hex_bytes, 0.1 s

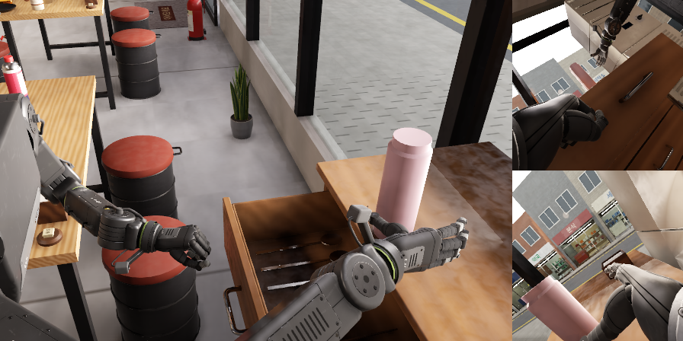R 234 457 562, 15 18 97, 99 0 -15, 81, tips 13 -31 89, 18 110 90, 3 111 91, -11 111 87, -26 105 69. L -91 704 706, 70 71 -11, -70 70 11, 0, tips 29 -55 85, 17 -35 53, 4 -34 54, -8 -32 49, -18 -32 46. Camera 1601, 0 56 83, 100 -1 0

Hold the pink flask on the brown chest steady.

802806851800800800000800800800800800800800800800800800800800800800800800800800800800FFF800800800800800800800800800800800800800800800
